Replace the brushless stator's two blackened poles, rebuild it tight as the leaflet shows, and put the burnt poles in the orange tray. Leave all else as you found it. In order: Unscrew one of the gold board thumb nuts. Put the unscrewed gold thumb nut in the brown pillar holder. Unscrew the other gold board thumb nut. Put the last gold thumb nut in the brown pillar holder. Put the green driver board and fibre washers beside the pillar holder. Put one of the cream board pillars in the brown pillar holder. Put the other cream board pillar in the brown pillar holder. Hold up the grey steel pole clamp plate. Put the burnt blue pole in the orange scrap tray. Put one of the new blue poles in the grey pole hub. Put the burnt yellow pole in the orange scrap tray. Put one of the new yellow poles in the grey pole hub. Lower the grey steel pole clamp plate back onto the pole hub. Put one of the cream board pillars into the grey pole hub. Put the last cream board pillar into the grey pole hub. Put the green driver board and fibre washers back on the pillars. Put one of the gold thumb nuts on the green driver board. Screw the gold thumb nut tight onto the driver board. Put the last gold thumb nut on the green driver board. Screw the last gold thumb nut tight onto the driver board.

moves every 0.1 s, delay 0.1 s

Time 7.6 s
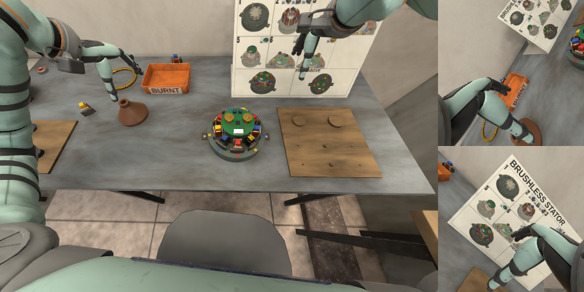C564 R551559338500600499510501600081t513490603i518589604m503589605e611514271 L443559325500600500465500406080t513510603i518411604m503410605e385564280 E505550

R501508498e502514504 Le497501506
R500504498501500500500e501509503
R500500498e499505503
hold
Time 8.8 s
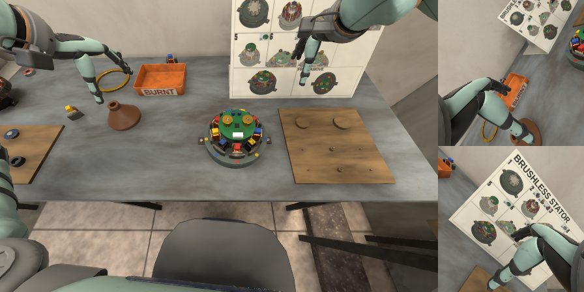C560 R548558334500600500508500600081t513490603i518589604m503589605e610514270 L441555318500600500467500406080t513510603i518411604m503410605e382560274 E504544

hold
hold
hold
hold
hold
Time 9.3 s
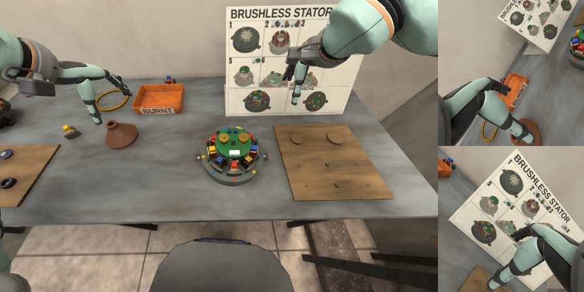C557 R547559333500600500506500600081t513490603i519589604m504589605e610515270 L439556317500600500468500405080t513510603i518411604m503410605e382560272 E503541

hold
hold
Ri501500500
Rm501500500
Ri502500500m502500500
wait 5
R499499498
R496499497499500503500
R491499495498501506500e498500502
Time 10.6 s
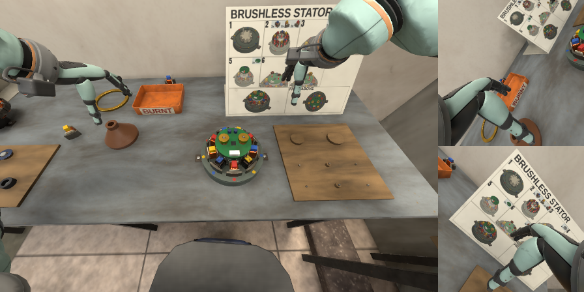C557 R546559333498600499506501600081t513490603i520589604m505589605e610515270 L439556317500600500468500405080t513510603i518411604m503410605e382561272 E503541

R484499491496502510500e497496501
R476499488494504514500e495496503
R470498485491505518500e496499504
R465496482489507522500e495498504
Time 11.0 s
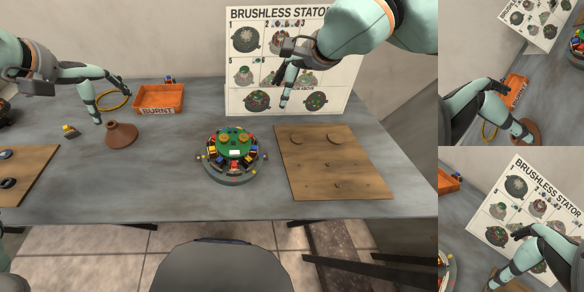C557 R535559328478597491511512599081t513490603i520589604m505589605e608513271 L439556317500600500468500405080t513510603i518411604m503410605e382560272 E503541

R461494478485509526500e493496504
R457490474481512529500e493494503
R453485472477515531500e492494504
R452479470472518533500e490493504
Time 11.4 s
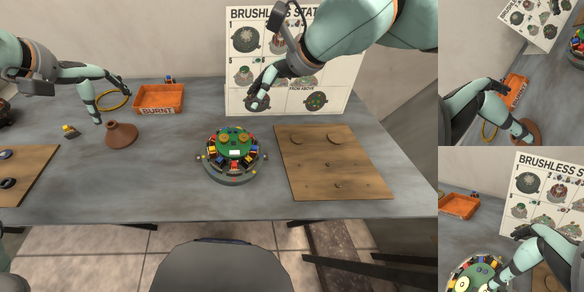C557 R517555319443579477516539591081t513490603i520589604m505589605e606511272 L439556317500600500468500405080t513510603i518411604m503410605e381560272 E503541

R452474471467521533500e491493504
R454469473462524533500e490493504
R457464476456527533500e489491503
R461463482450529532500e490492503
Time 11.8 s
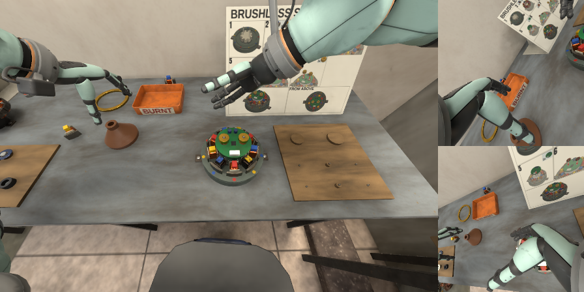C557 R495542307407526476510585551081t513490603i520589604m505589605e601507273 L439556317500600500468500405080t513510603i518411604m503410605e382560272 E503541

R466463490446531530500e488491503
R472465497442533527500e488492503
R478471503438534525500e488491502
R483478509436535524500
